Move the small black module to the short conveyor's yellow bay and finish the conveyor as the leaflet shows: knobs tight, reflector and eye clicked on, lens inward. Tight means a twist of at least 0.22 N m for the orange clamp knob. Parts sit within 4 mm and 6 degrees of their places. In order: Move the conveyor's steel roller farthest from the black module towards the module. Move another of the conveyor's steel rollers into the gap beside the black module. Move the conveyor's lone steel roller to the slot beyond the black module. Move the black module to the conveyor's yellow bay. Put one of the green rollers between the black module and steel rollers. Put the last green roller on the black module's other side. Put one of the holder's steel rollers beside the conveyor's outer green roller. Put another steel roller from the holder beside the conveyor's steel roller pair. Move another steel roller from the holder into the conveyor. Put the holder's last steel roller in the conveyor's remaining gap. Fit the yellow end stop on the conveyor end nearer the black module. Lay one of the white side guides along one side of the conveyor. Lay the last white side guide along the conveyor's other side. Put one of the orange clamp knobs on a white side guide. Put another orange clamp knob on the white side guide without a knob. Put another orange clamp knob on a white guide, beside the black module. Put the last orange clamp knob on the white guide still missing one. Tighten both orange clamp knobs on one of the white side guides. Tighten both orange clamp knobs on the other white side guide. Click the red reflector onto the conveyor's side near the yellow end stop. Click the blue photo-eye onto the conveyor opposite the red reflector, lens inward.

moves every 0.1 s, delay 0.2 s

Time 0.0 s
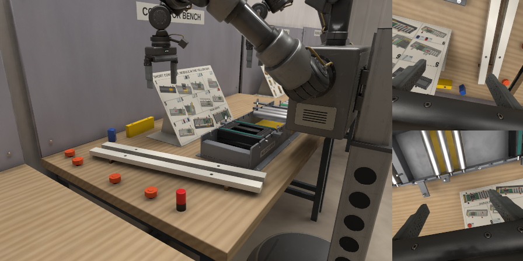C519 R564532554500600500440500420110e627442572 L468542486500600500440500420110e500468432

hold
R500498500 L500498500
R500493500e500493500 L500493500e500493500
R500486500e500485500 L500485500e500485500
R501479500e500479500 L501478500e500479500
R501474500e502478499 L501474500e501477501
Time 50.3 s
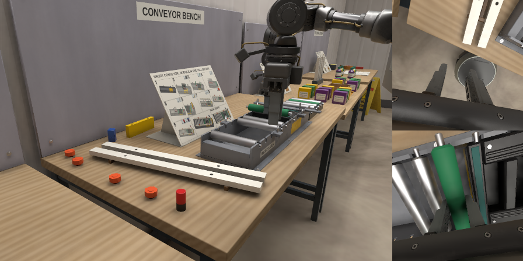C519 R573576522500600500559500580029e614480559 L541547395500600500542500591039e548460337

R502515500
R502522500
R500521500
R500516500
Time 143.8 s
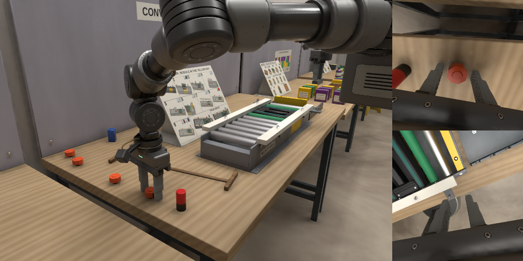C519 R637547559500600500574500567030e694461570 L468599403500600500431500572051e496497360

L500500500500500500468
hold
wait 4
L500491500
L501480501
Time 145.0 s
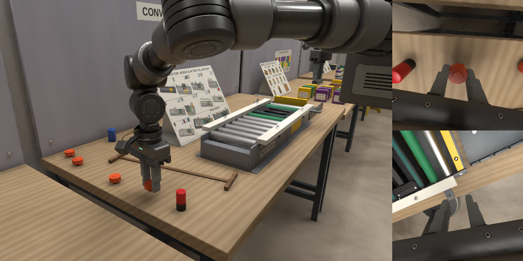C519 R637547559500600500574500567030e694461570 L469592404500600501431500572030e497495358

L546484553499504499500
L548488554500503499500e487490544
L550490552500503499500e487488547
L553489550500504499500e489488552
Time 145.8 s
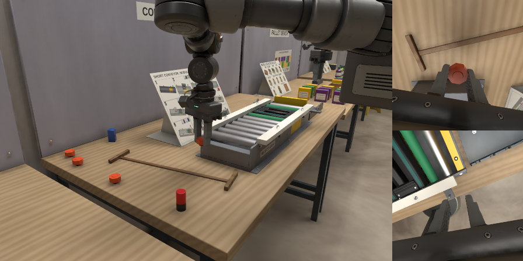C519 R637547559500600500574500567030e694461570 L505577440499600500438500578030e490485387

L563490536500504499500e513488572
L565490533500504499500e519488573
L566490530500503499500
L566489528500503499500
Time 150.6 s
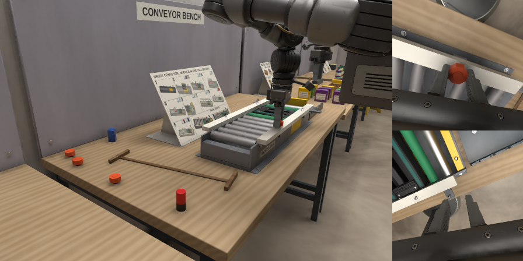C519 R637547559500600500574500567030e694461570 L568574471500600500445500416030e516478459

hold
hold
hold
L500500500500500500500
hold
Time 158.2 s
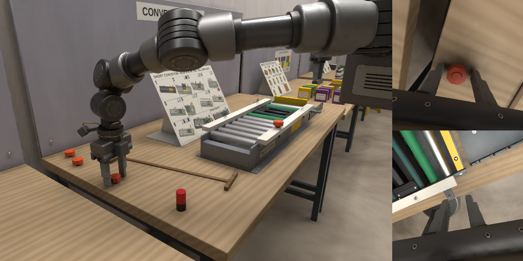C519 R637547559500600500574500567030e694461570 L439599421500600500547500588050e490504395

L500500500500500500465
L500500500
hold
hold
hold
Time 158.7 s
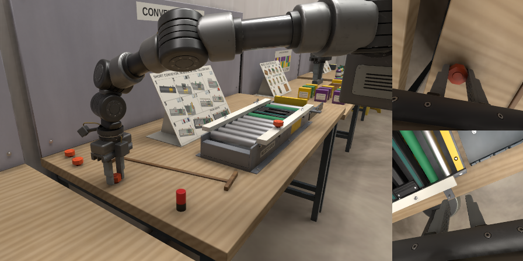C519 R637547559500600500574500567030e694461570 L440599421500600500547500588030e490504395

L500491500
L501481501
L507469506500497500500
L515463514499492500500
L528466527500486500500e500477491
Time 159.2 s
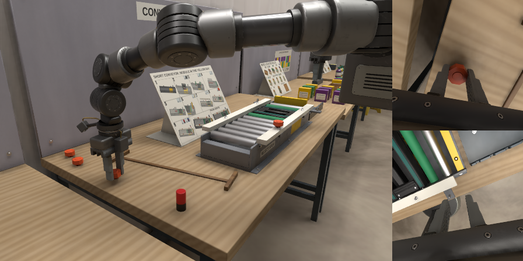C519 R637547559500600500574500567030e694461570 L440595422500600500547500588030e489502394

Re499500500 L538475536500481499500e500482497
L543483542500479499500e500485503
L544489542500478499500e500488511
L545489545500477499500e500486519
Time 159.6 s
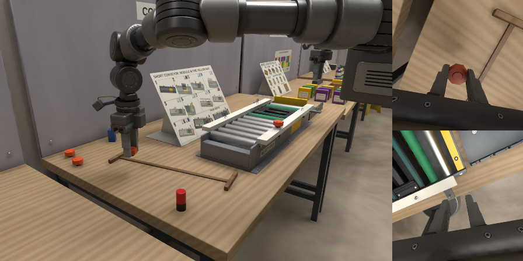C519 R637547559500600500574500567030e694460570 L452582433499600500527500596030e489492390

L546491544500477499500e500487524
L546491543500477500500e501490527
L545489544500477500500e502490530
L545491543500477499500e504489535
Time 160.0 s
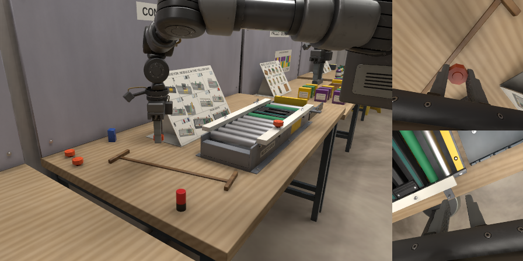C519 R637547559500600500574500567030e694461570 L470578450499600500495500600030e489488396

L545490544500477499500e506488539
L545490543500477499500e509485542
L545491543500477500500e511487543
L544490543500477500500e513492544
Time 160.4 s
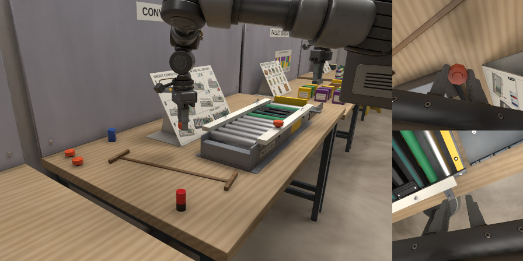C519 R637547559500600500574500567030e694461570 L489574468500600499464500593030e491483410

L545490543500477500500e516491545
L545490543500477499500e520490547
L545490543500478500500e522491546
L542492541500479500500e523495543
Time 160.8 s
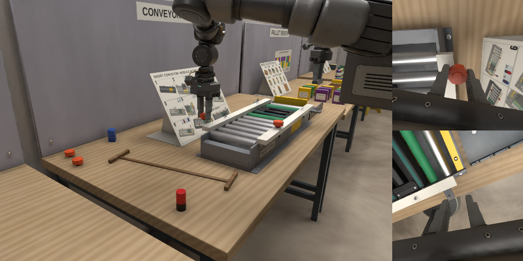C519 R637547559500600500574500567030e694461570 L505571483500600499439500579030e497479428

L539494537500480500500e525493540
L530498529501484500500e521494530
L520501519501489500500
L510504510
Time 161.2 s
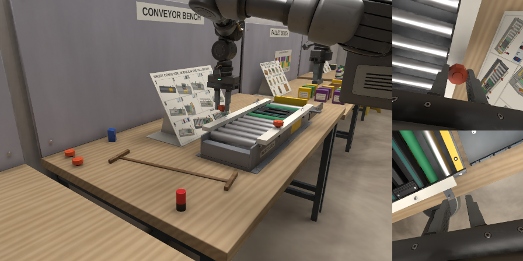C519 R637547559500600500574500567030e694461570 L525567501500600499416501555030e507475446

L504504504500498499500
hold
L500501500
hold
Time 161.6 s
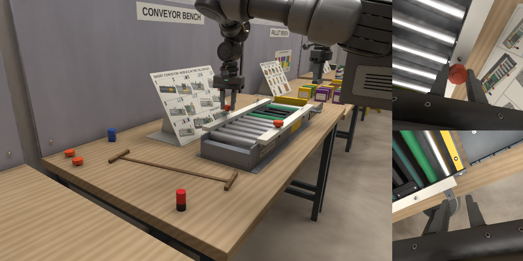C519 R637547559500600500574500567030e695461570 L529569505500600499413501549030e511476452

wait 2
L497503495
L495507491
L496511492
L498511495
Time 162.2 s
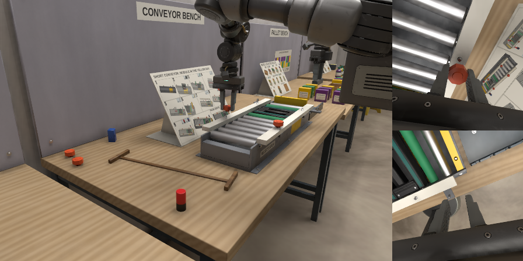C519 R637547559500600500574500567030e695461570 L528569505500600499413501549030e511476451

L499509498
L500506500
hold
hold
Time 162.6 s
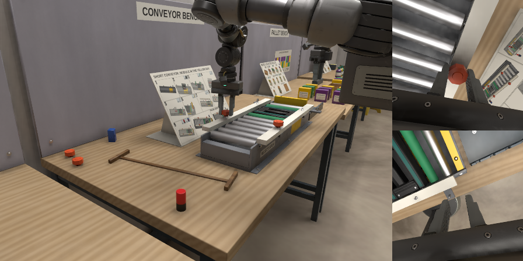C519 R637547559500600500574500567030e695461570 L527573502500600499413501549030e509479450

hold
L501502501500519500500
L501502501500538500500e504492503
L501502501500552499500
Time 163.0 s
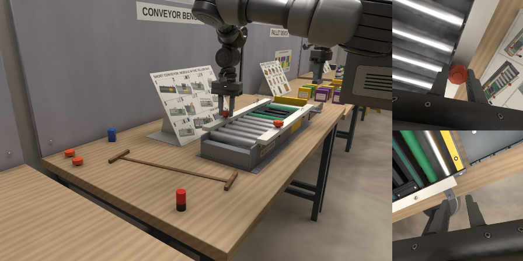C519 R637547559500600500574500567030e694461570 L527574502500600499414501550030e509480450

L501502501500557499500
L501502501500560499500e506488504
L501502501500562499500
L501502501500561499500
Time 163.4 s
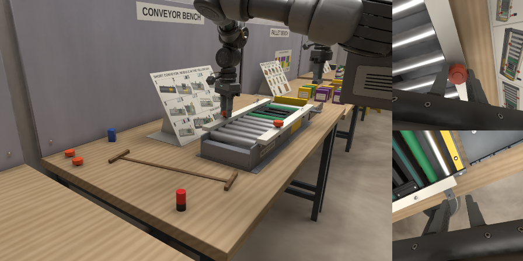C519 R637547559500600500574500567030e694461570 L527574502500600499469501595030e510476451

L501502501500561499500e503495502
L501502501499560499500
L501502501499561498500e501502502
L501502501499561498500
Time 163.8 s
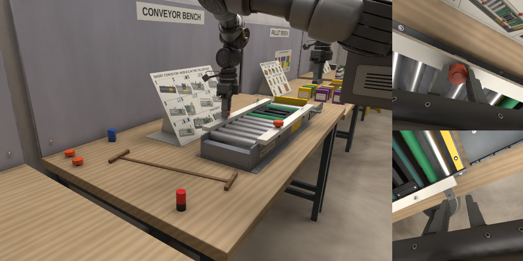C519 R637547559500600500574500567030e694461570 L527574502499600500551501586030e512471452

L501502501499561499500e500503501
L501502501499561499500
L501502501499561499500e499505501
L501502501499561499500
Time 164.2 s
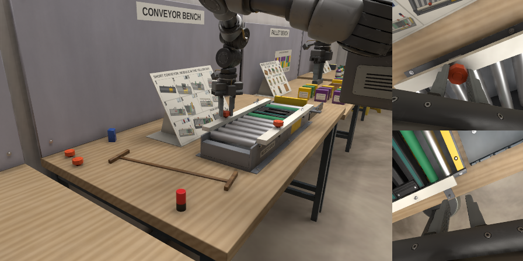C519 R637547559500600500574500567030e694461570 L527574502499600500598501518030e513471452

L501502501499561499500e500502501
L501502501499561499500
L501502501499561499500e501502502
L501502501499561499500
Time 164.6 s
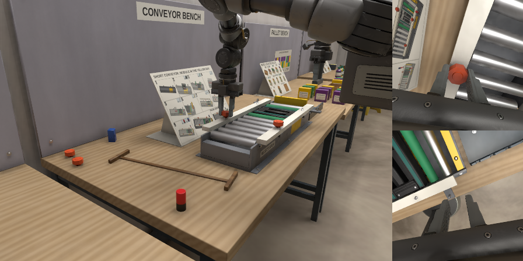C519 R637547559500600500574500567030e694461570 L527574502500600500579500438030e513471452

L501502501499559499500
L501502501499550499500
L501502501499538499500
L501502501499523500500
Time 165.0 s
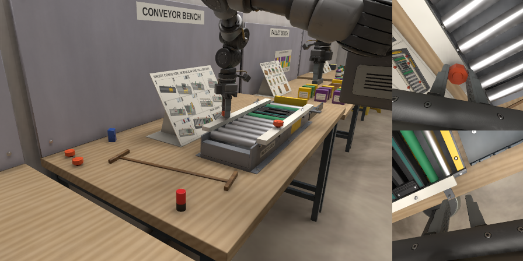C519 R637547559500600500574500567030e694461570 L527574502500600500508500400030e513469452

hold
hold
hold
L500500501500500500500
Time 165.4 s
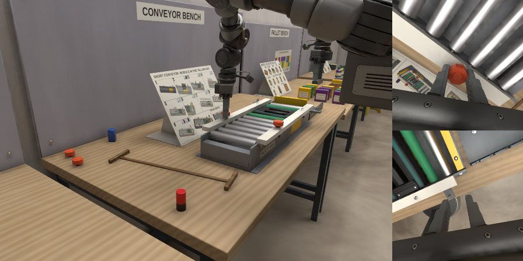C519 R637547559500600500574500567030e694461570 L527574502500600500481500402030e515467453

hold
hold
hold
L500500500
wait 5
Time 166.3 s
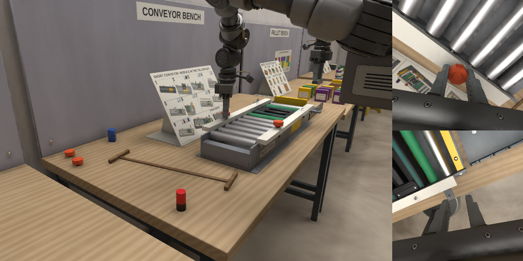C519 R637547559500600500574500567030e695461570 L527574502500600500480500402030e515467453

hold
hold
L500500500500500500514
hold
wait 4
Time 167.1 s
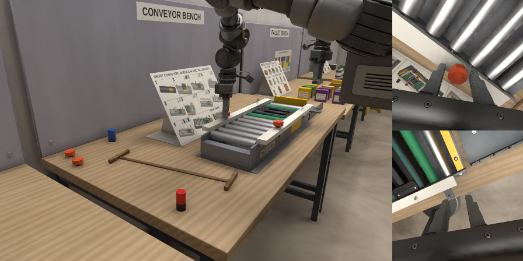C519 R637547559500600500574500567030e694461570 L527574502500600500480500402044e515467453

L501493500499500500500
L501485500
L499478499500499500500
L496477496501497500500
L487484486501490500500
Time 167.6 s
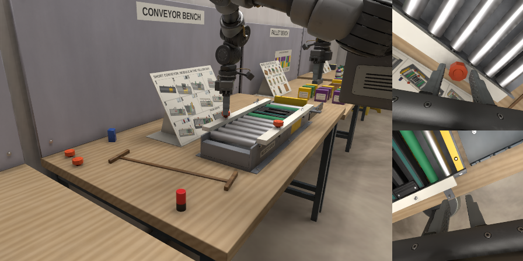C519 R637547559500600500574500567030e694461570 L527570502500600499481499402044e515465453

L478494476500482501500e480501473
L469504467500475501500e472512465
L465509462501472501500e469520459
L463512460501470501500e470522456
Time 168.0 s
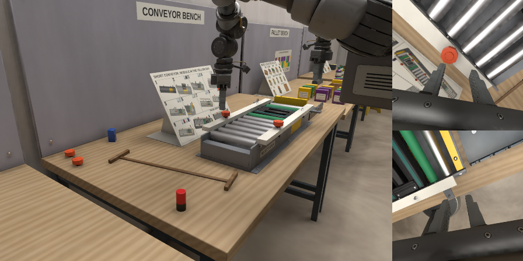C519 R637547559500600500574500567030e694461570 L521565496499600500498500400044e511462445

L463511460501470501500
L464511460501470501500
L464511460501470501500
L464512460501470501500e485517457
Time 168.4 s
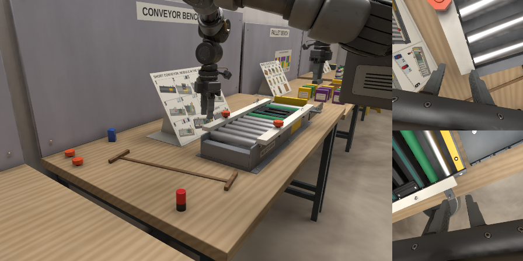C519 R637547559500600500574500567030e694461570 L505569480498600501539502408044e499469428

L464512461502470501500e487521456
L464512460502470501500e490518457
L463511460502470501500e493515459
L464510461502471501500
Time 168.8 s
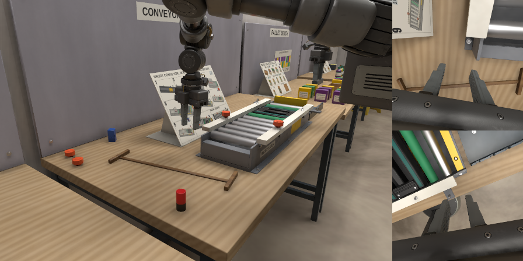C519 R637547559500600500574500567030e695461570 L490574464496600502574505433044e493476410

L464511461502471501500
L464512460502470501500
L464512461502470501500
L464511461503470501500
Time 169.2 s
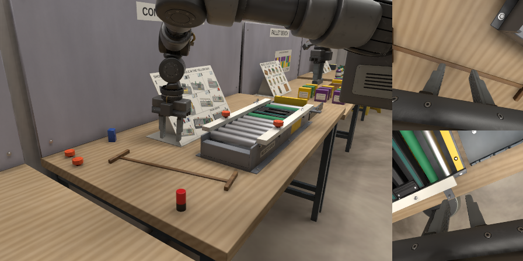C519 R637547559500600500574500567030e694461570 L475579448494600503595507470044e490482394

L464511461503471501500
L466510463503472501500
L470509467502475500500
L477507475502481500500
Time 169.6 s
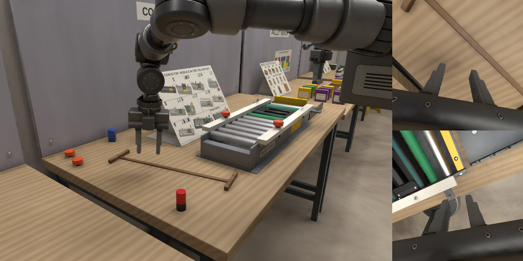C519 R637547559500600500574500567030e694461570 L460583432492600504599507512044e490487381

L484504484501488501500
L491502491501493501500
L496501496
L499500498500498500500
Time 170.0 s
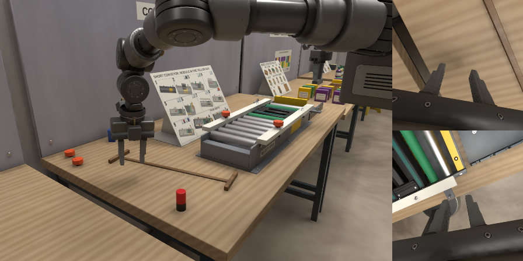C519 R637547559500600500574500567030e694461570 L451586423491599504593507536044e491491376

hold
hold
hold
L500500500 B504500498
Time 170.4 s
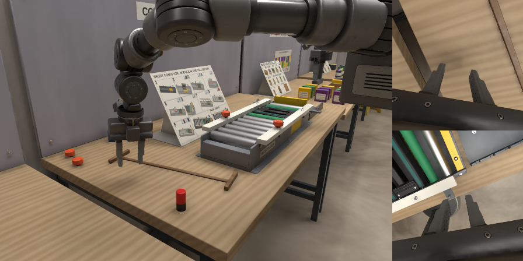C519 R637547559500600500574500567030e694461570 L451586422491599504592507538044e491491375

B516500492
L499501501 B531500484
B545499478
L497503506 B553499474
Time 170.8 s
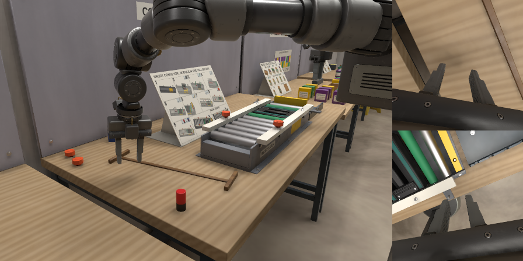C519 R637546561500600501575500566030e694461571 L448586427490599505593507537044e489491379

Le500496502 B555499474
B549499477
R503498497 B538499481
R503497496 L502497495 B522500489
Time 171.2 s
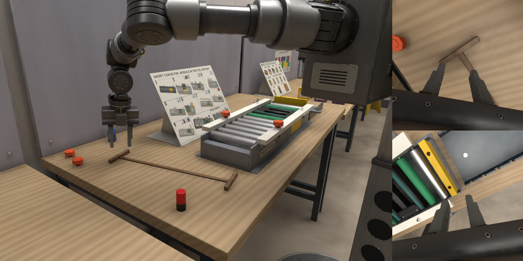C519 R631547580500600500580500561030e691461583 L434587461491600505595507530044e472491407

R502498496 L502498495
hold
hold
hold
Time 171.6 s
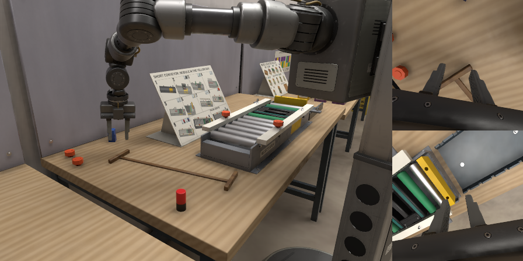C519 R631547586500600500581500558030e690461589 L430587472492600505596507527044e465490421

hold
hold
hold
hold
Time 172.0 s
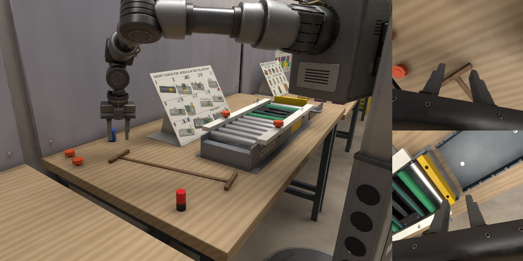C519 R631547585500600500581500558030e690461589 L430586471491599505596507527044e465490420

hold
hold
L495501497500497500506
L489501491501492500500e500508493
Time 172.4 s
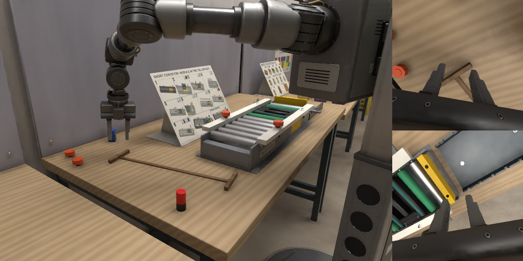C519 R631547585500600500581500558030e690461589 L430586471491599505596507527044e465490421

L479502481502484500500
L470504473503478500500
L462505469504473500500
L460504468504472499500
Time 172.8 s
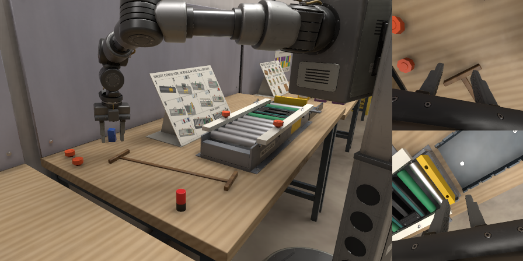C519 R631547585500600500581500558030e690461589 L424587466491599506591506542050e465493419

L462505469503473499500
L465506471503475500500
L474507478503481501500
L482508486502488501500
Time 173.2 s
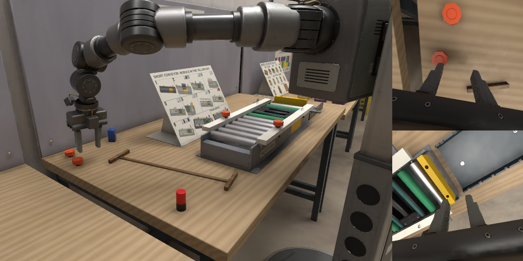C519 R631547585500600500581500558030e690461589 L408589454490599507568502573050e465497419

L491507493501494500500
L496505497500497500500
L499502500
hold
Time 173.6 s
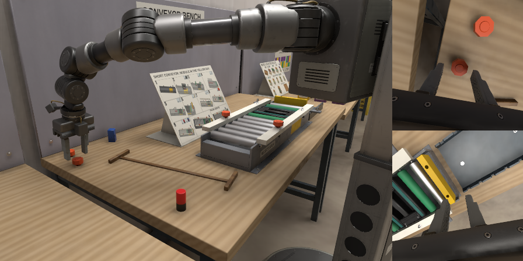C519 R631547585500600500581500558030e690461589 L401592448489599508556499583050e465501423

hold
hold
L500501501
L501502502
L501503503500499500500
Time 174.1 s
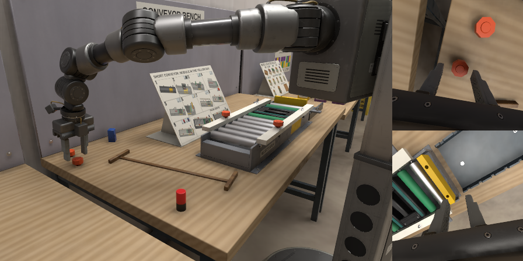C519 R631547585500600500581500558030e690461589 L401593448488599508555500583050e465502424

L501504503
L500505502500499500500
L500505501
L500505500
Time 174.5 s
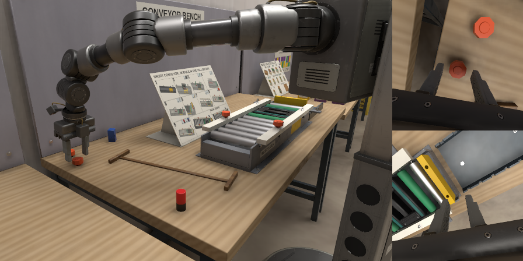C519 R631547585500600500581500558030e690461589 L402594450488599508555500584050e465502424

L500505500
L500506500
L500506500
L500505500
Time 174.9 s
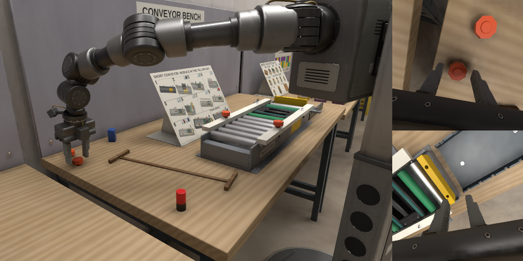C519 R631547585500600500581500558030e690461589 L401596450488599508554500584050e465504425

L500504500
L500503500
hold
hold
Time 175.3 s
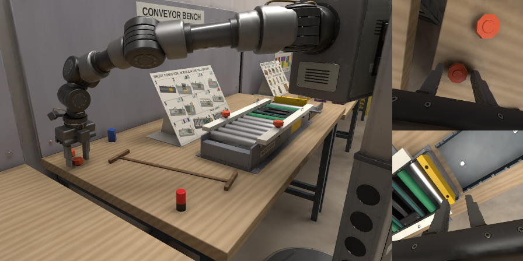C519 R631547585500600500581500558030e690461589 L401598450488599508554500584050e465505426

hold
L500499500500500500460
L500499500500500500460
L500500500500500500460
L500500500500500500460
hold
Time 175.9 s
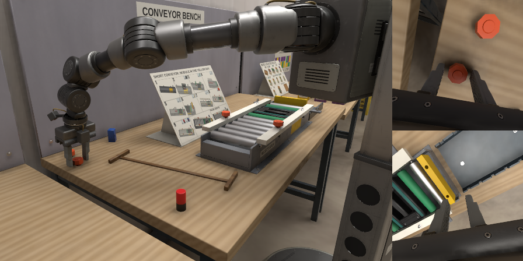C519 R631547585500600500581500558030e690461589 L401598450488599508554500584041e465506426

hold
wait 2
L501492500
L502484500
L509478503
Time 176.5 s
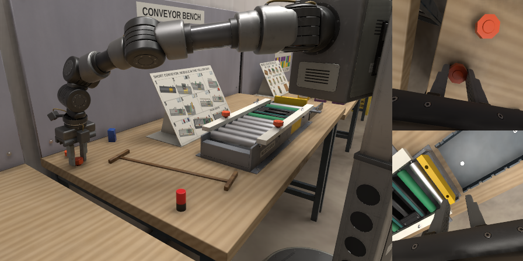C519 R631547585500600500581500558030e690461589 L401598450488599508554500584030e465506427

L521478506
L539481512
L554486516
Re500501500 L563489520500499500500e507490467
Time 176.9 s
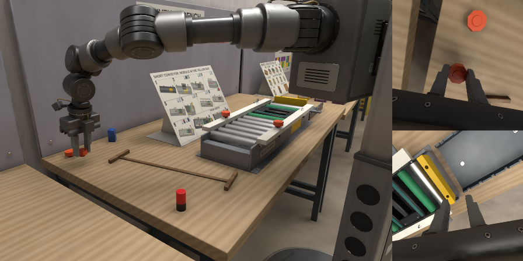C519 R631547585500600500581500558030e690461589 L405591451488599508554500584030e465500419

L567491523500499499500
L566492526
L565492528
L564493531500499499500
